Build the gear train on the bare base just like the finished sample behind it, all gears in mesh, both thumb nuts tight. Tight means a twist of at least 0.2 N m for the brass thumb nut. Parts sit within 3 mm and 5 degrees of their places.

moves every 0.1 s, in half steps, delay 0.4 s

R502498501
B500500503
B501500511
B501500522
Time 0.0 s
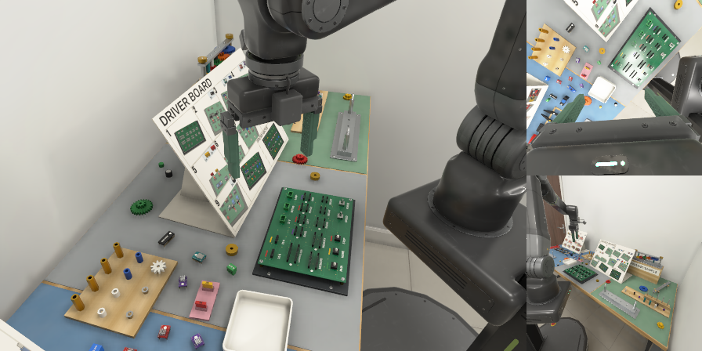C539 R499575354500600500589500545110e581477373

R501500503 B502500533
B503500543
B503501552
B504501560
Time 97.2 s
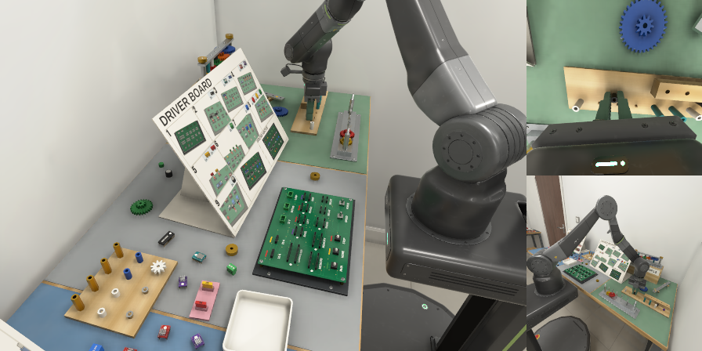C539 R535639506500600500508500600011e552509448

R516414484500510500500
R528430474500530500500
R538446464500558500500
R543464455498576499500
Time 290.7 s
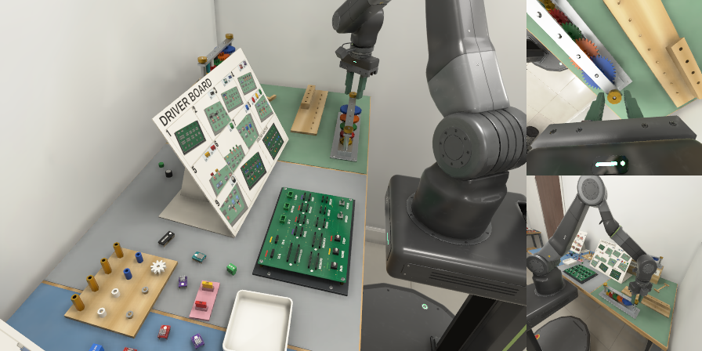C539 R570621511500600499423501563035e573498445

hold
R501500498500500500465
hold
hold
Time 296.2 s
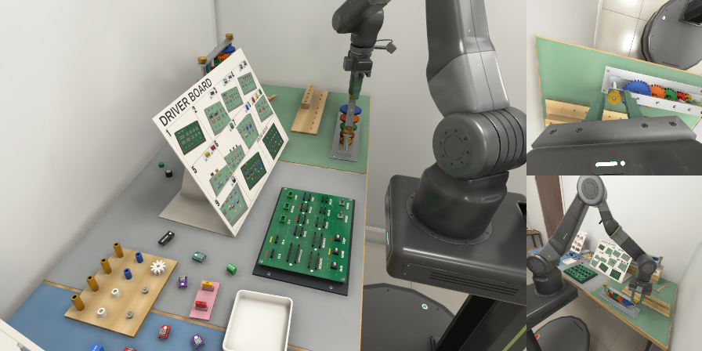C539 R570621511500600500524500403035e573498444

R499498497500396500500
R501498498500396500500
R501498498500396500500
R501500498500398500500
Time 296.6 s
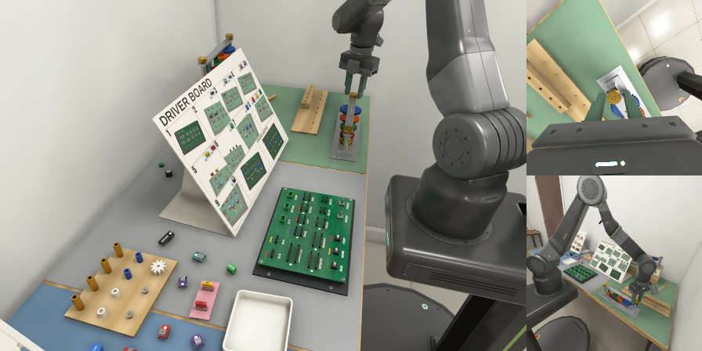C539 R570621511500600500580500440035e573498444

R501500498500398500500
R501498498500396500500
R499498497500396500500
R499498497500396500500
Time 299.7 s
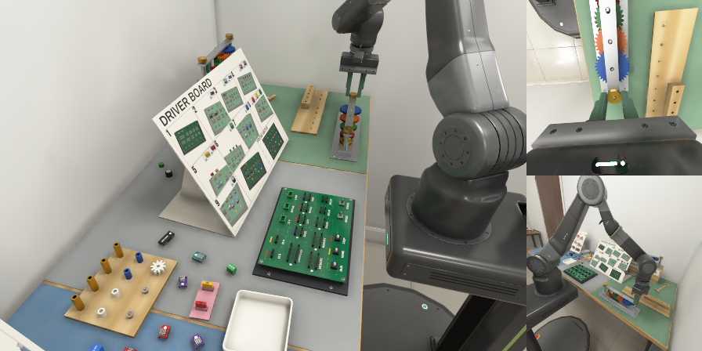C539 R570621511500600500409500541025e573498445

R501500498500606500500
R501500498500604500500
R501500498500604500500
R501500498500604500500
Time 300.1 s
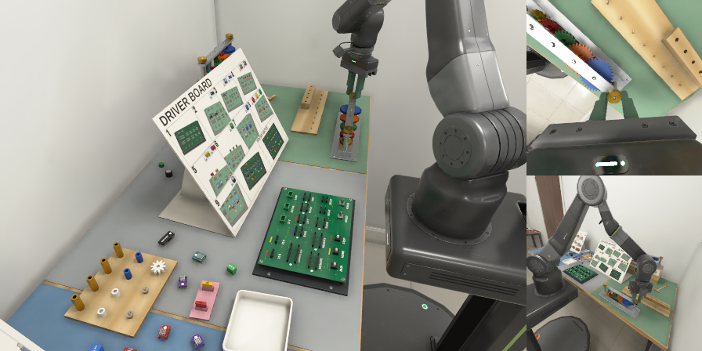C539 R570621511500600500464500593025e573498445

R501500498500604500500
R501500498500604500500
R501500498500604500500
R501500498500604500500
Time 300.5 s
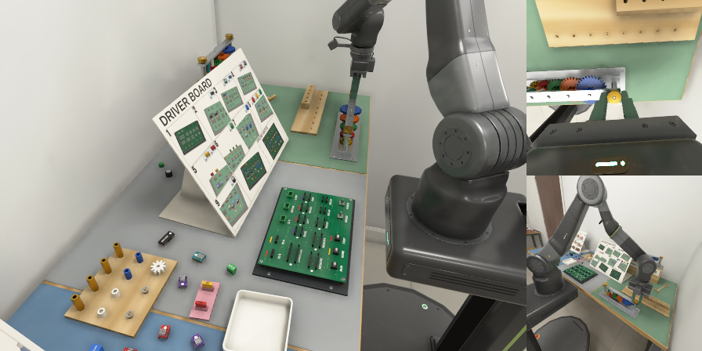C539 R570621511500600500531500595025e573498445

R501500498499604502500
R501500498499604502500
R501500498500604500500
R501500498500604500500
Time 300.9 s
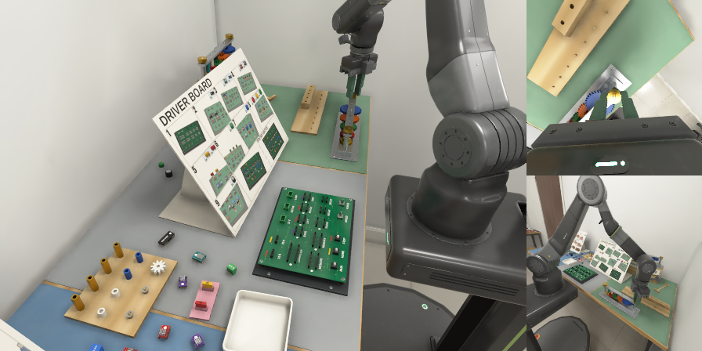C539 R570621511500600500593500537025e573498444

R501500498500604500500
R501500498500604500500
R501500498500604500500
R503500499500600500500
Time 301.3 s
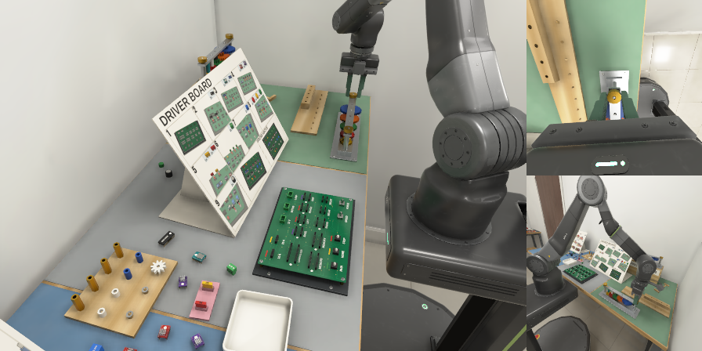C539 R570621511500600500592500461025e573498445

R503500499500576500500
R503500499500548500500
R503500499501536498500
R501500498501534498500
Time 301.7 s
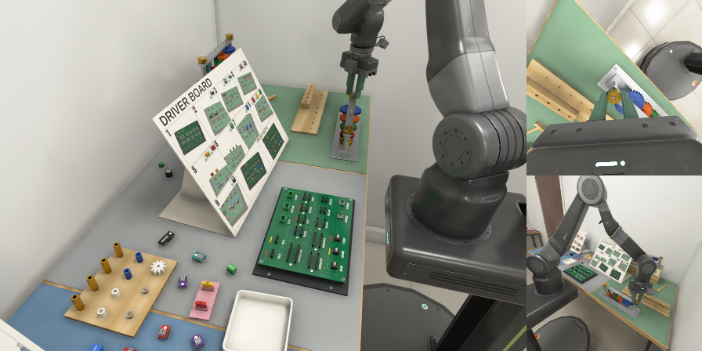C539 R570621511500600500548500412025e573498445

R501500498500534500500
R501500498500540500500
R504500497500564500500
R504500497500584500500
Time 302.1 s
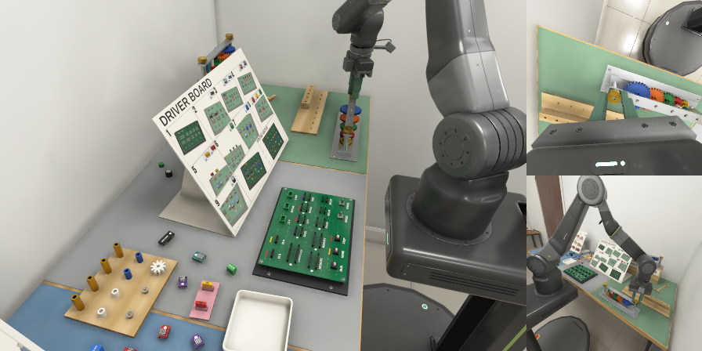C539 R570621511500600500508500400025e573498445

R504500497500572500500
R502500496500548500500
R502500496500536500500
R502500496498534499500
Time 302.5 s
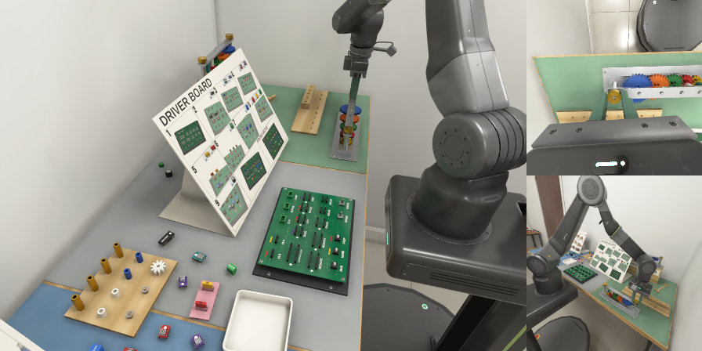C539 R570621511500600500464500407025e573498445

R502500496498534499500
R502500496501532498510
R502500496501520498500
hold
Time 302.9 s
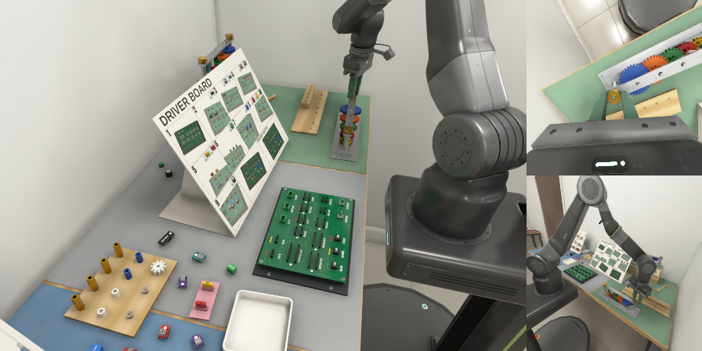C539 R570621511499600500439500421025e573498445

hold
hold
hold
R500498500500456500500
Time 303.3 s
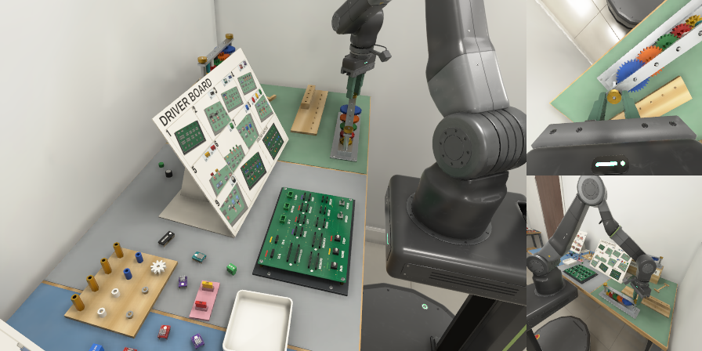C539 R570622511500600500425501434035e573498445

R500498500500414500500
R501498498500398500500
R499498497500396500500
R499498497500396500500
R501500498500396500500
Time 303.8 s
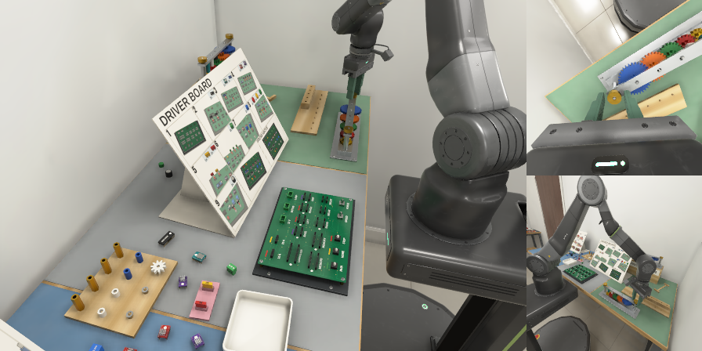C539 R570622511500600500449501414035e573498445

R501500498500396500500
R501498498500396500500
R499498497500396500500
R501498498500396500500
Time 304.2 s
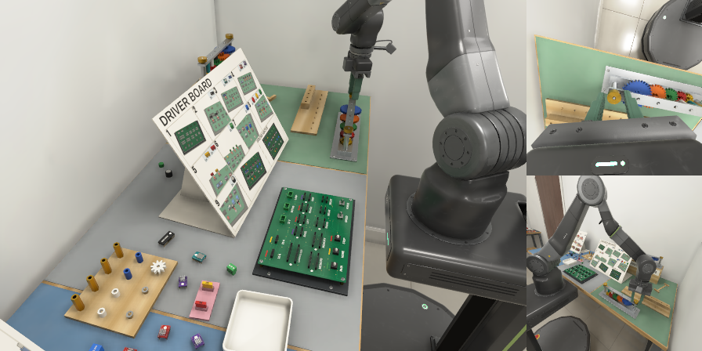C539 R570622511500600501524500403035e573498445

R501498498500396500500
R501498498500396500500
R499498497500396500500
R499500497500396500500
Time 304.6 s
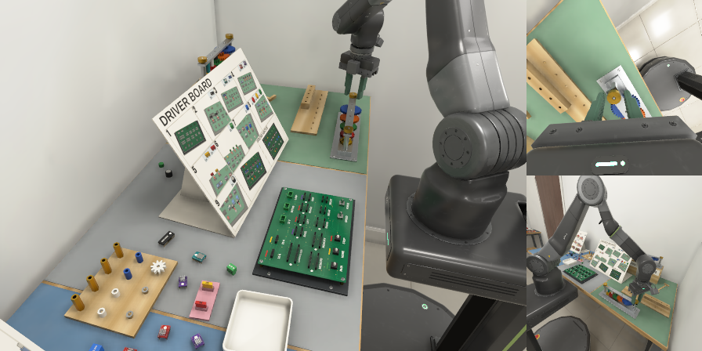C539 R570622511500600501580500440035e573498445

R501500498500396500500
R501498498500396500500
R501498498500396500500
R499498497501396498500
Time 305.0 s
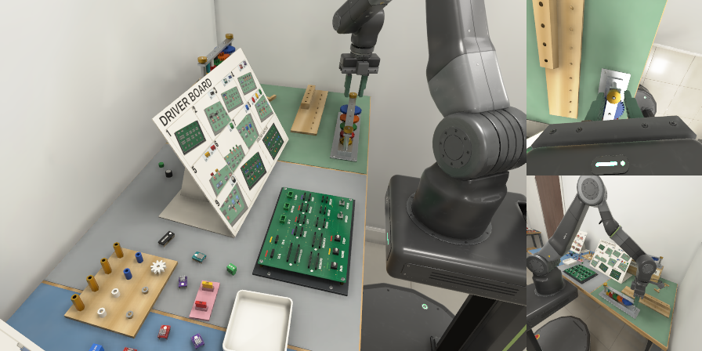C539 R570622511499600500597501522035e573498445

R501500498501398498500
R501498498500398500500
R501498498500396500500
R499498497500396500500
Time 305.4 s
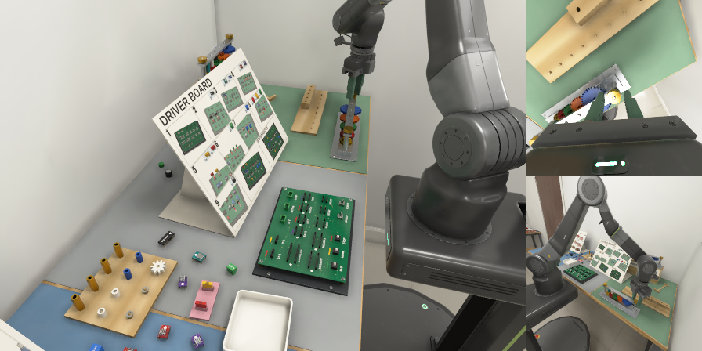C539 R570622511500600500554500584035e573498445

R499500497500396500500
R501500498500396500500
R501498498500396500500
R501498498500396500500
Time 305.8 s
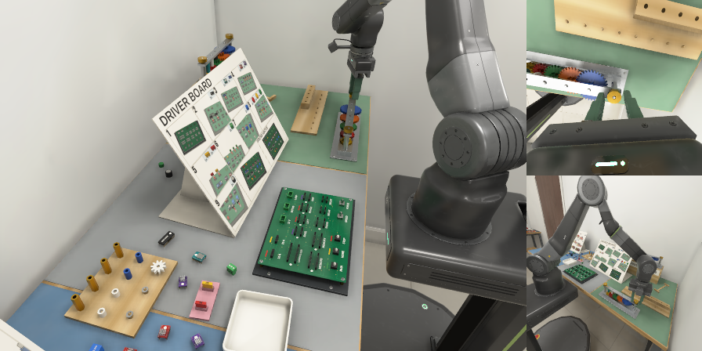C539 R570621511500600499480501598035e573498445

R501498498502396501500
R501498498502404501500
R501498498500440500500
R498500499500478500500
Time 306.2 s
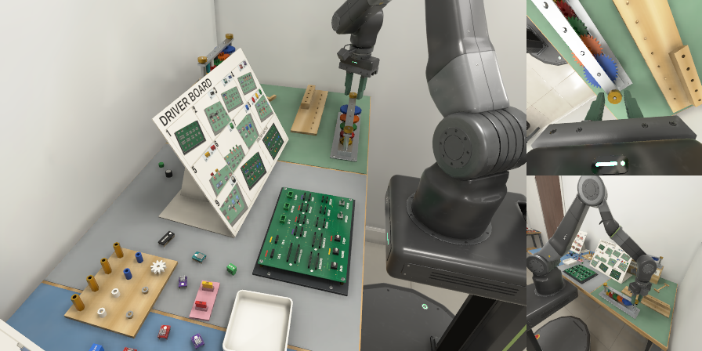C539 R570622511501600500417501555035e573498445

R498500499
R499498497500500500465
hold
R501498498
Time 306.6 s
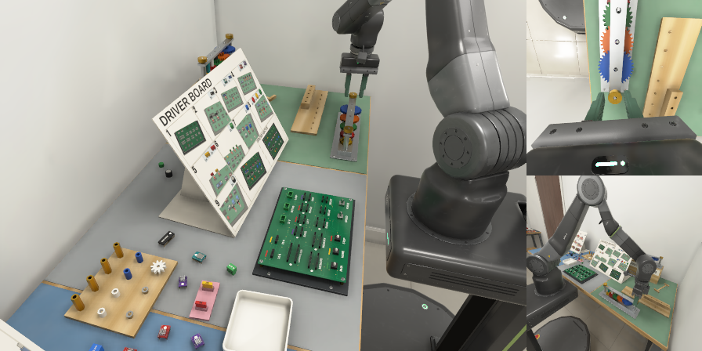C539 R570622511500600500401500512035e573498445

hold
hold
hold
hold
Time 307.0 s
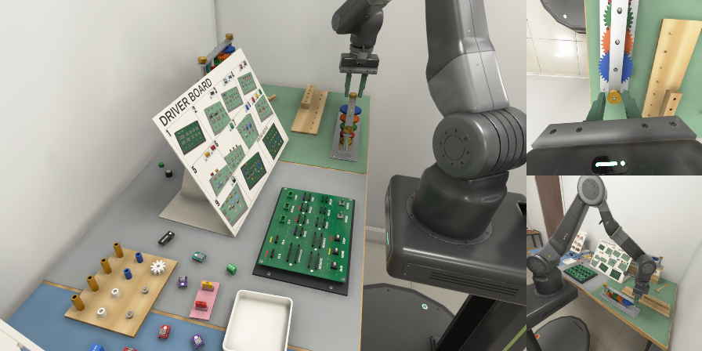C539 R570622511500600500401500512025e573498445

hold
R501498498500542500500
R501498498500582500500
R501498498500596500500
R501498498500598500500
R501498498500598500500
R501498498500598500500
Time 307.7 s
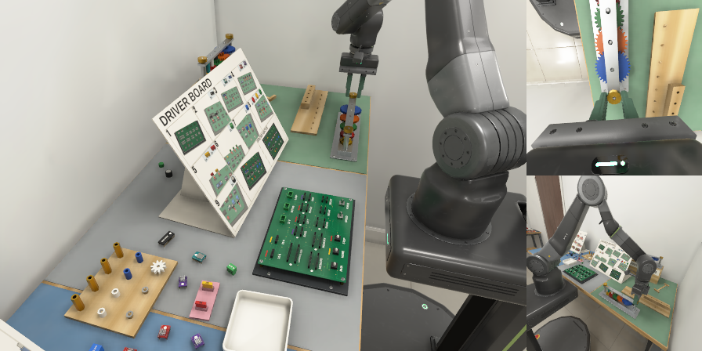C539 R570622511500600500405500532025e573498445

R501498498500598500500
R501498498500598500500
R501498498500600500500
R502498496500600500500
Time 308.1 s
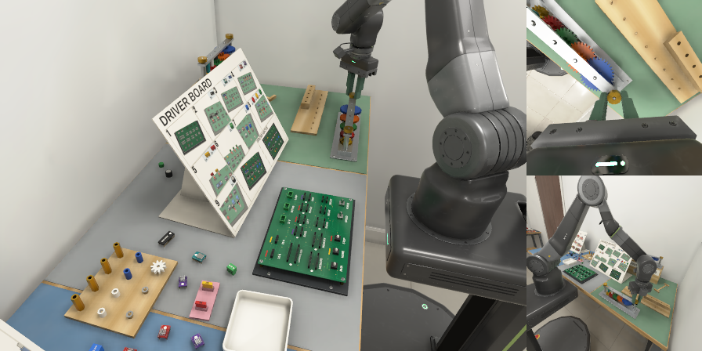C539 R570622511500600499459500591025e573498445

R502498496500598500500
R502498496500598500500
R502498496500598500500
R502498496498598499500
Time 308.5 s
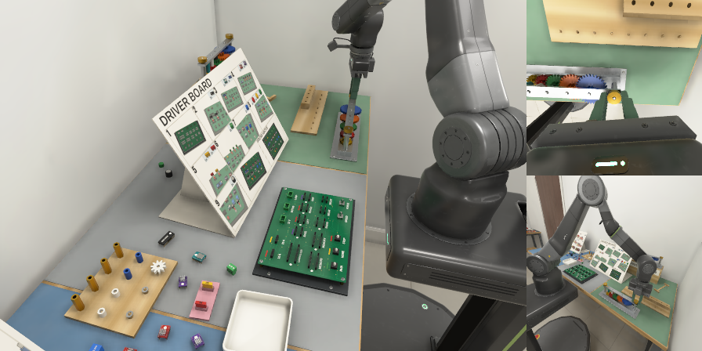C539 R570622511500600500531500595025e573498445

R502498496498598499500
R501498498500594500500
R501498498500576500500
R501498498500556500500
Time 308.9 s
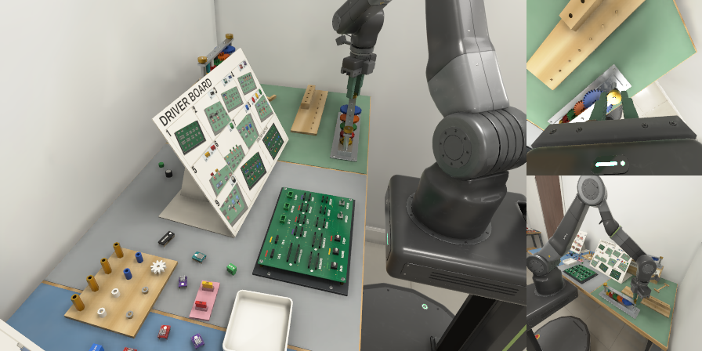C539 R570622511499600500582500557025e573498445

R501498498500546500500
R501498498500544500500
R501498498500544500500
R501498498500542500500
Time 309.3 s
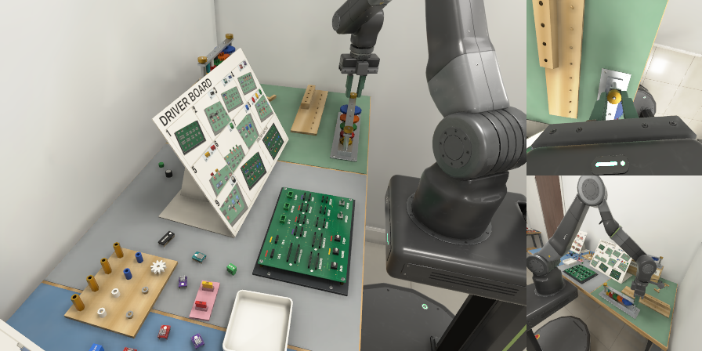C539 R570622511500600500600500494025e573498445

R501498498500542500500
R501498498500544500500
R501498498500544500500
R501498498500542500500
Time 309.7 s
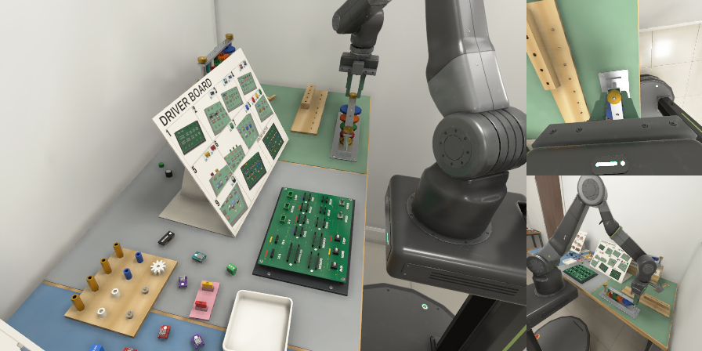C539 R570622511500600500593500462024e573498445

R501498498500544500500
R501498498500544500500
R501498498500544500500
R501498498500542500500
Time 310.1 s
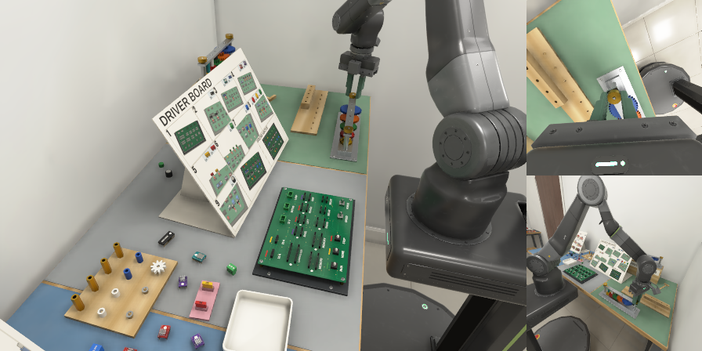C539 R570622511500600500578500438023e573498445

R501498498500532500500
R501498498500496500500
R501498498500486500500
hold
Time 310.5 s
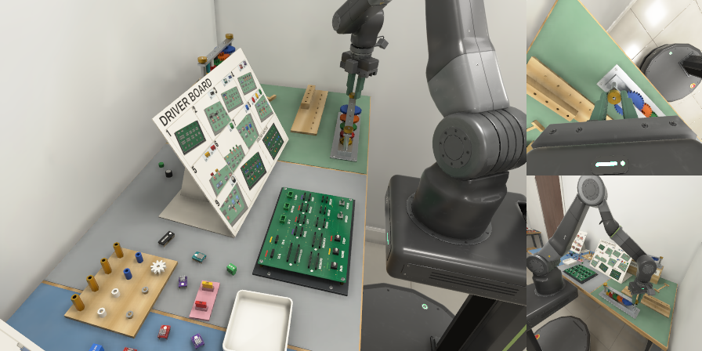C539 R570622511500600500552500415023e573498445

hold
hold
R499498497500516500500
R499498497500534500500
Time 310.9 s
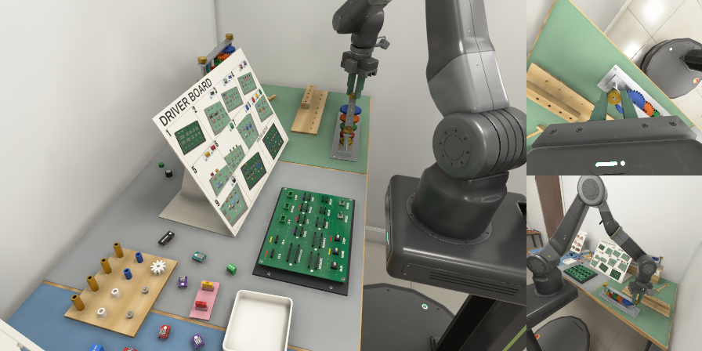C539 R570622511500600500553500415023e574498445

R499498497500544500500
R501498498500542500500
R501498498502528501500
hold
hold
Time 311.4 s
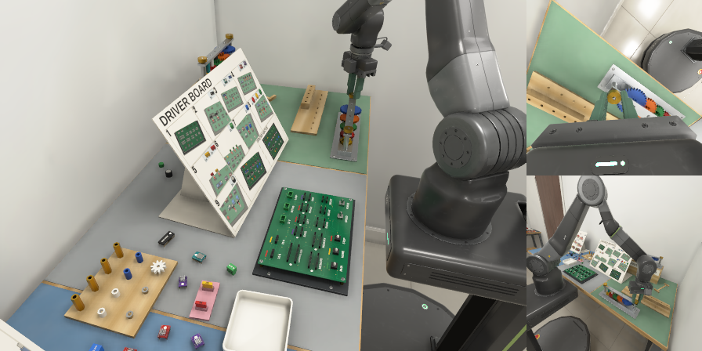C539 R570622511500600500535500406024e573498445

R501498498500500500510
hold
hold
hold
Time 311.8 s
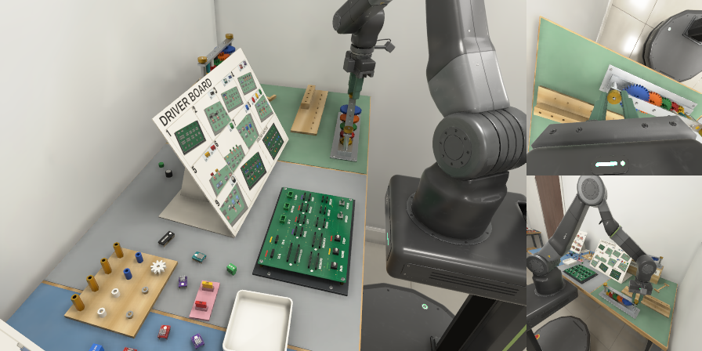C539 R570622511499600500524500403025e574498445

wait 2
R499496497
R499482497
R498464495
R497440485500506500500
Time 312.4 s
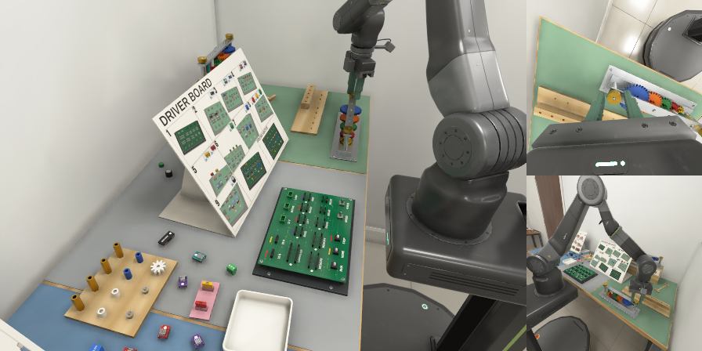C539 R570622511499600500524500403035e574498445

R492420468500512500540
R486414447500528500540
R483418431500542500540
R483432427500546500540
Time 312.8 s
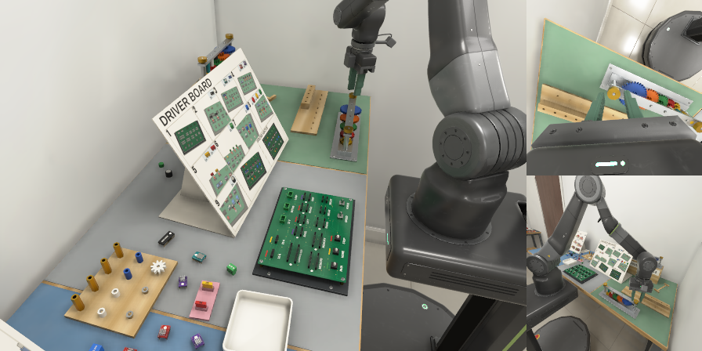C539 R570616510499600500524500403035e574496443

R481446430498542499540
R484460441498532499540
R487470452500522500537
R491480463500514500500
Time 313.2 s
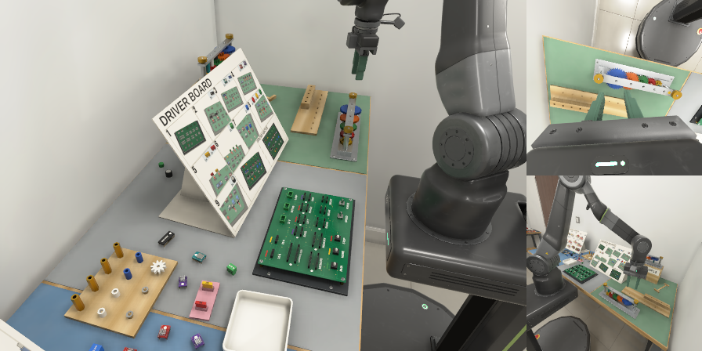C539 R567597497499600501496501400051e577484422

R494486474499508502500
R495492484499504502500
R497494489500502500500
R498496492
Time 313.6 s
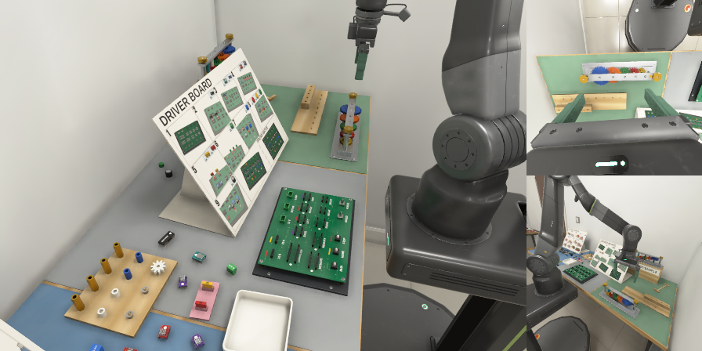C539 R564591487500600501478501402110e579480413

hold
hold
hold
hold
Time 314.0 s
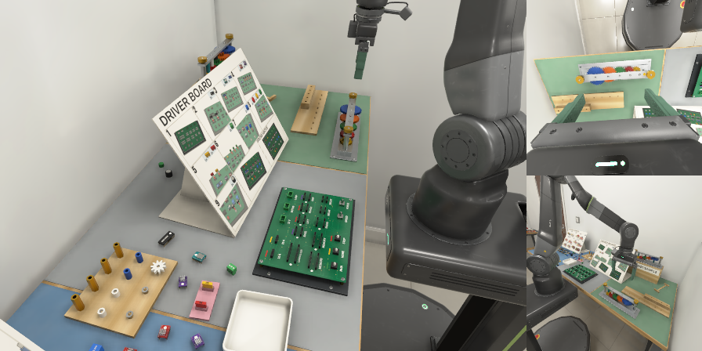C539 R563589484500600501475500403110e580478409

hold
hold
hold
hold
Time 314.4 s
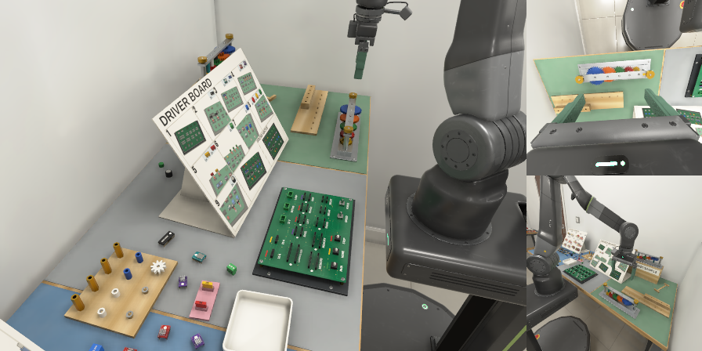C539 R563589484499600500475500403110e580478409

hold
hold
hold
hold
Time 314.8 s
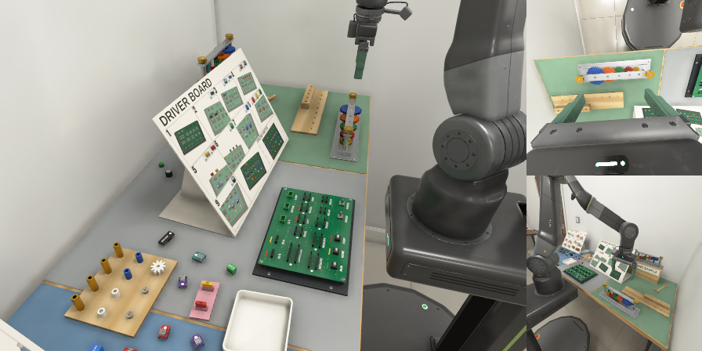C539 R563589484499600500475500403110e580478409

done
